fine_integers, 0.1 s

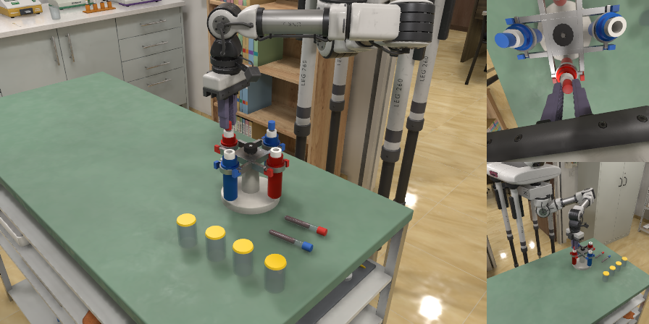R 656 -70 177, 0 0 -100, 100 0 0, 15. Base. Camera 1400 506 608, -71 -50 -50, -58 81 0
65619,-6979,17688,22183,22212,60,1544,0,0,0

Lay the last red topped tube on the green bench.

65620,-6975,18190,22191,22208,50,1305,-15,10,1
